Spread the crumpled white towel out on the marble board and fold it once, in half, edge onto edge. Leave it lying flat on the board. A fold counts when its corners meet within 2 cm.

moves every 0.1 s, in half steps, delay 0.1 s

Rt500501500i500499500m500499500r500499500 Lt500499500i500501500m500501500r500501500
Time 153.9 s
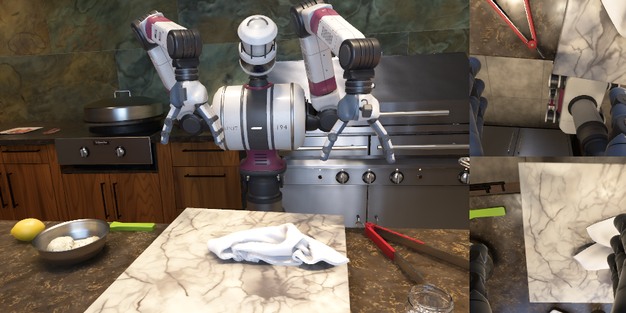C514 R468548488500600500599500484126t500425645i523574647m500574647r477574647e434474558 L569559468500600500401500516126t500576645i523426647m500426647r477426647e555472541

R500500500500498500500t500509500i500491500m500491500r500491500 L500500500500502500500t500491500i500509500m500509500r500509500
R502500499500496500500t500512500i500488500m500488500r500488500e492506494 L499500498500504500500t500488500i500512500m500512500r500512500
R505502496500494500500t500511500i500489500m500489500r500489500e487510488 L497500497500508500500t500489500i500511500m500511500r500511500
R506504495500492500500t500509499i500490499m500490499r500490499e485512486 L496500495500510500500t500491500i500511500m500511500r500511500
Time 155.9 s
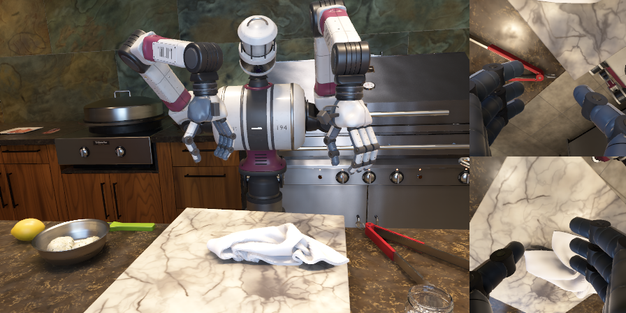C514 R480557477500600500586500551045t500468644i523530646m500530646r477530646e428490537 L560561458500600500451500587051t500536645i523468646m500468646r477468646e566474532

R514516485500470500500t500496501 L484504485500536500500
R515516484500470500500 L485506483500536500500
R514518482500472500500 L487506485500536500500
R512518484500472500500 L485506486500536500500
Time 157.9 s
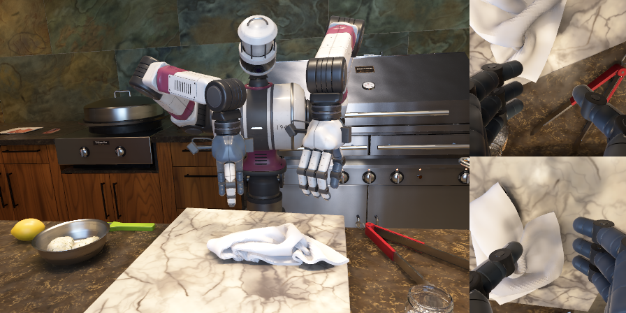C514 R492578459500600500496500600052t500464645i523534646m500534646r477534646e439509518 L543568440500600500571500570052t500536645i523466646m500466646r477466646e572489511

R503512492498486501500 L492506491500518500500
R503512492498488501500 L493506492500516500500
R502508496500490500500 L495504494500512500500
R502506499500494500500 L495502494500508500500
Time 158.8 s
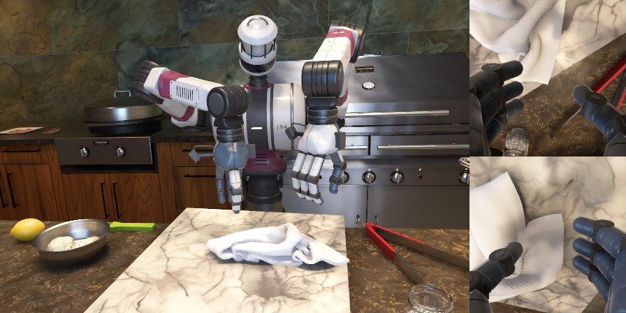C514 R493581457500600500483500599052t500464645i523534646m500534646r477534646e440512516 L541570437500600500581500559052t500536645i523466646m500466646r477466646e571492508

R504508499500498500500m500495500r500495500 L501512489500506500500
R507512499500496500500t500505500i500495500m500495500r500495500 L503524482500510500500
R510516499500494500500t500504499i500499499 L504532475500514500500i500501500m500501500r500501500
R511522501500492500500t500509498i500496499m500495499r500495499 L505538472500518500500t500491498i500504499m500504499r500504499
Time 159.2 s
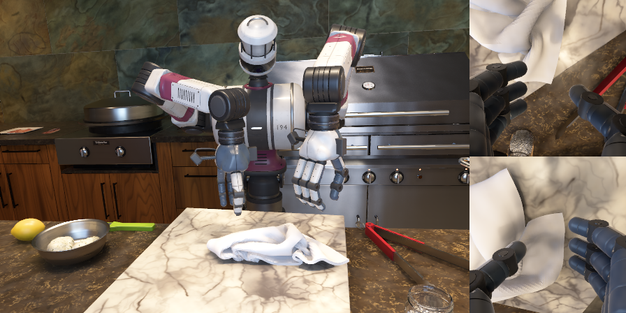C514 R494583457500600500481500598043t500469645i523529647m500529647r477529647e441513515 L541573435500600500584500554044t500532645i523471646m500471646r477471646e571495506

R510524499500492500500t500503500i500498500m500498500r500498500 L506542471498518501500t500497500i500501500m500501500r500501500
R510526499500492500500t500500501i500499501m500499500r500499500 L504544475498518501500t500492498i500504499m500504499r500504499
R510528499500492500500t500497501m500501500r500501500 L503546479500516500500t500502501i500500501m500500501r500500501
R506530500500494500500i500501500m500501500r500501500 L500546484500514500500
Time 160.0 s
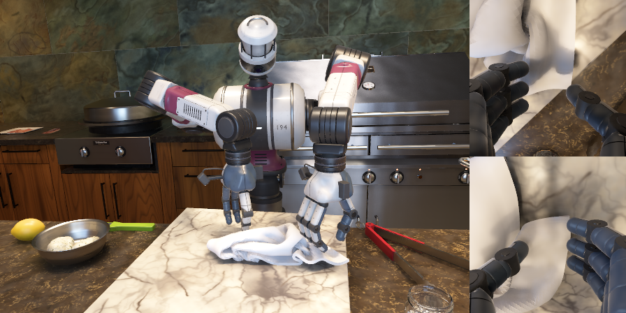C514 R497595457500600500473500596039t500471645i523528647m500528646r477528646e443519513 L542593427500600500593500536039t500529645i523472647m500472647r477472647e570509497

R502530499 L499542498
R502524499 L500532500500500500500
R499516498 L500520500
L501512502
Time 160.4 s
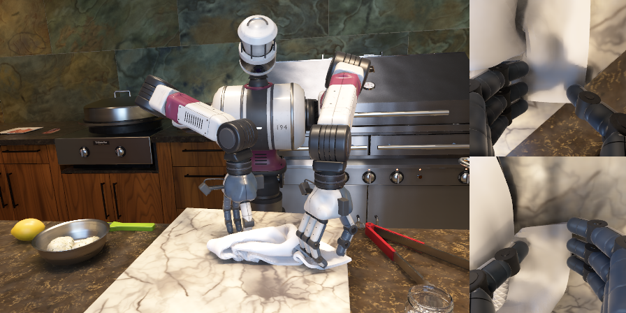C514 R497600457500600500473500596039t500471645i523528647m500528646r477528646e443522512 L542600426500600499593500536039t500529645i523472646m500472646r477472646e570512495

hold
hold
Li500500501
Rt500504500i500496500m500496500r500496500 Lt500496500i500502501m500503500r500504500
Ri500495500m500495500r500495500 Lt500495500i500503501m500504500r500505500
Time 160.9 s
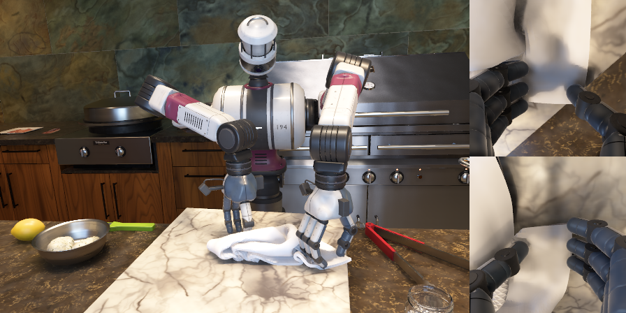C514 R497600457501600499473501596039t500471645i523528647m500528646r477528646e443522512 L542600426499600499593501536039t500529645i523472646m500472646r477472646e570513495

Rt500505500 Lm500504500
Ri500495500m500495500r500495500 Lt500495500i500503501m500504500r500505500
Rt500504500i500495500m500495500r500495500 Lt500495500i500504501m500504500r500505500
Rt500504500i500495500r500495500 Lt500495500m500504500r500505500
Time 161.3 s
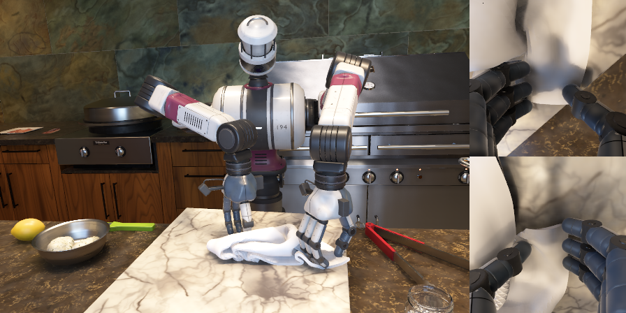C514 R497601457501600499473501596031t500474645i523523646m500522646r477522646e443522512 L542600426499600499593501536030t500524645i523474646m500477646r477477646e570513495

Rt500504500i500495500m500495500r500495500 Lt500495500i500498501m500504501r500505500
Rt500504500i500495500m500495500r500495500 Lt500495500m500504501r500505500
Rt500504500i500495500r500495500 Lt500495500m500504500r500505500
Rt500504500i500495500m500495500r500495500 Lt500495500i500498501m500506500r500505500
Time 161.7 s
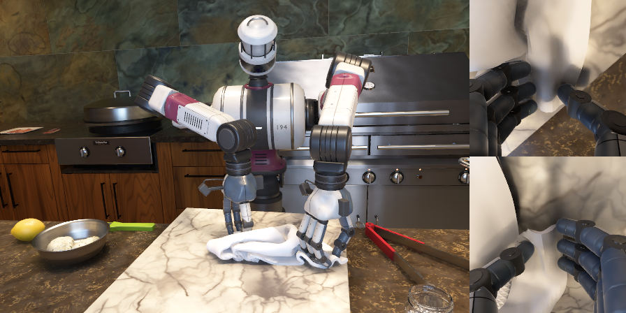C514 R497601457500600499473501596022t500477644i523517647m500517646r477516647e443522512 L542600426499600499593501536021t500519645i523475646m500480647r477483647e570513495

Rt500504500i500495500m500495500r500495500 Lt500495500m500506500r500505500
Rt500498500i500495500m500495500r500495500 Lt500495500r500505500
Ri500495500m500495500r500495500 Lt500495500m500506500r500505500
Ri500495500m500495500r500495500 Lt500495500m500506500r500505500
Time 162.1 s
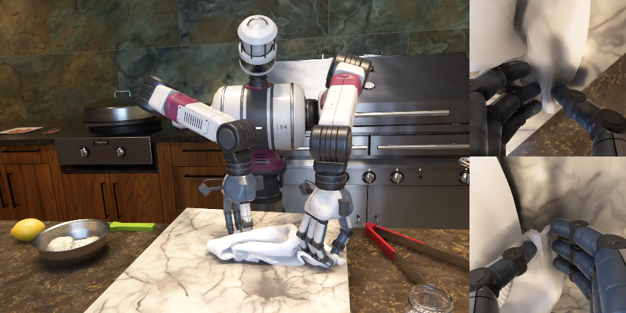C514 R497601457500600499473501596015t500479644i523511647m500511647r477511647e443522512 L542600427499600499593501536011t500514645i523474646m500485647r477488647e570513495

Rt500498501i500495500m500495500r500495500 Lt500495500m500506499r500505500
Ri500495500m500495500r500495500 Lt500495500m500508499r500505500
Rt500498501i500495500m500495500r500495500 Lt500494500m500503499r500505500
Ri500495500m500495500r500495500 Lt500494500r500506500
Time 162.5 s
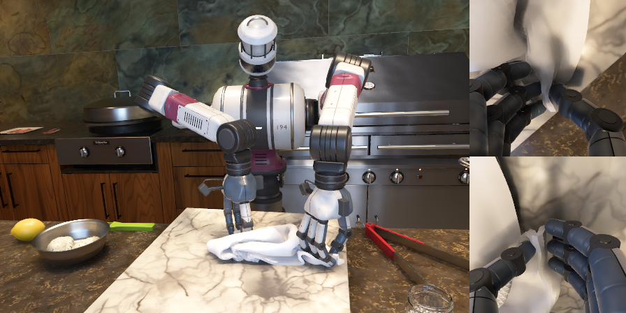C514 R497601457500600499473501596010t500478644i523506647m500506647r477506647e443522512 L542600427499600499593501536006t500511646i523475646m500487648r477493647e570513495

Ri500495500m500495500r500495500 Lt500498499r500506500
Rt500502500i500499499m500499499r500499499 L500508500t500494498i500501501m500507498r500502499
Rt500506499i500497498m500498498r500497498 Lt500491495i500503500m500510497r500503497
Rt500508498i500497498m500497498r500497498 Lt500490495i500504500r500503497
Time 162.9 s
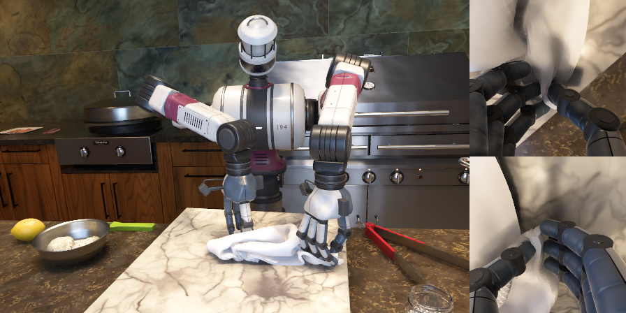C514 R497601457500600499473501596006t500479644i523502646m500502646r477501646e443522512 L542600427499600499593501536004t500509646i523475646m500487648r477497647e570513495

hold
hold
Rt500505499
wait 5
R500504500
R500502500t500512496i500496498m500492497r500496498 L503506500t500484492i500504499m500513495r500506497
Rt500521490i500491495m500487494r500491495 Lt500475486i500510498m500518493r500511495
Rt500526487i500488494m500484492r500488494 Lt500471481i500512496m500521491r500513493
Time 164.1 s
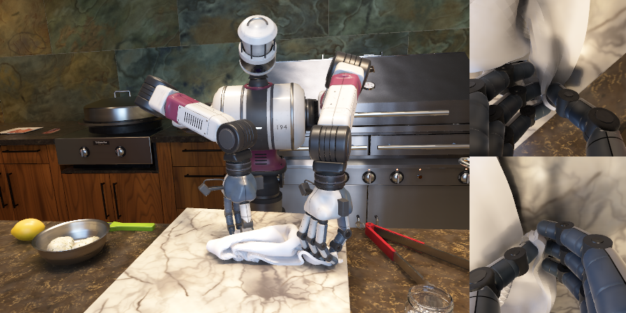C514 R497601457500600499473501596003t500482644i523499645m500503646r477499645e443522511 L542600427499600499593501536002t500508645i523478645m500488648r477499645e570513495

Rt500525487m500483492 L500504500i500510497
R499498498t500524487 L500502500r500507496
R499492498t500523487m500481491r500495498 L500496500i500503500m500523491r500503499
R499486498500502500500 L500488500500498500500
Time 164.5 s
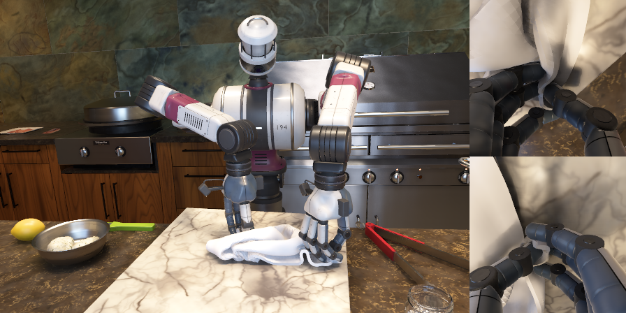C514 R497600457500600500473500596001t500487643i523488640m500505647r477490640e443522511 L542600427500600499593500536001t500504644i523488642m500486648r477510639e570512495

R499476498i500498500m500480491 L500476500500494500500
R496466498500504500500 L498466501502490499500t500475483i500502499m500525490r500501500
R492458497500504500500 L498460501502488499500
R488454495500504500500m500479490 L496456501500486500500
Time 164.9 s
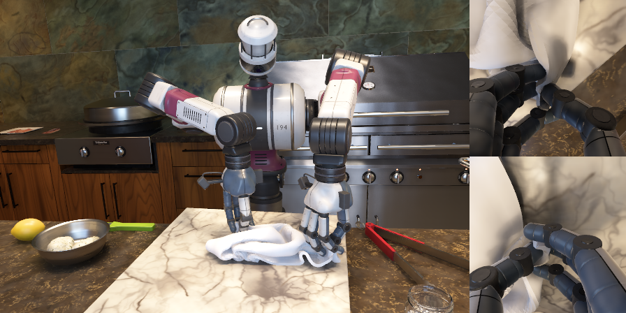C514 R496595457500600500475500597000t500487643i523487640m500505647r477488640e442520512 L542595427500600500592500540000t500502643i523489643m500485648r477511639e570510496

R486452493500506500500 L494452500500486500500
R486452493500508500500 L494450500500484500500
R482454492497508500500 L494452500498482501500
R478454490496510501500 L494456500496480501500
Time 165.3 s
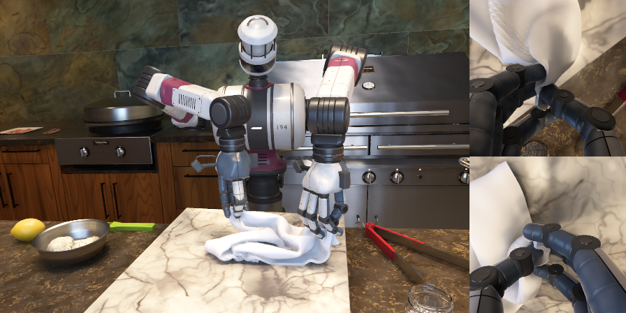C514 R494585456500600500479500598000t500488643i523486640m500506647r477488640e441515514 L541585427500600499587500549000t500502643i523490642m500484648r477512639e569506498

R475456490494512500500 L493456501496480501500
R474456488493512501500t500522488 L492454499494478502500
R471458485493512501500 L492456497493476504500
R470458484492514499500 L492458497493476504500
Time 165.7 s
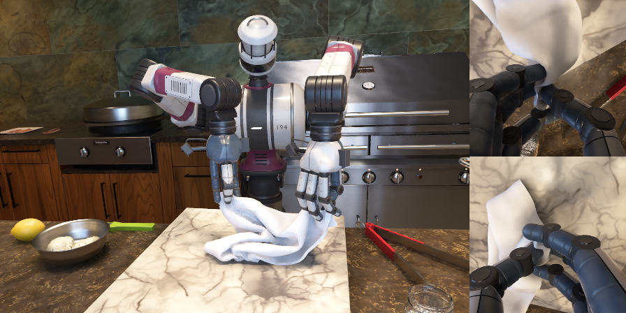C514 R488575453500600495487505599000t500488642i523486640m500506647r477488640e439511517 L539575426499600496578504562000t500501643i523490642m500484649r477512639e568501502

R464460483492514499500 L489460499493476504500
R461460483490514501500 L486462499491476502500m500527489
R460464482490514501500 L486464496491478502500
R462468480490514501500 L486466496493478504500
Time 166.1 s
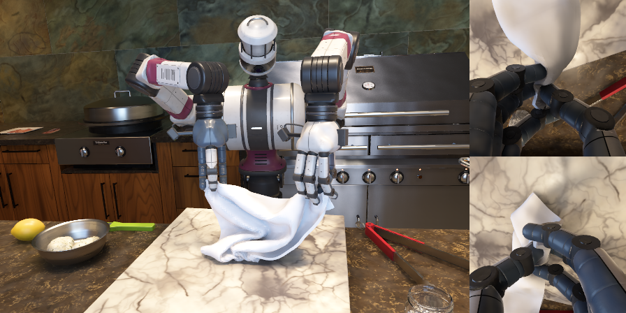C514 R481566450499599489497511599000t500488642i523486640m500506648r477488640e435507521 L537566426498599489566510575000t500501643i523490642m500483649r477512639e566496506

R466474482493512501500 L489472496494480502500i500502500
R468478485494510500500 L490478498494484502500t500477484
R475484490 L492484497496490501500r500501500
R483490493497504500500 L495490497497492500500
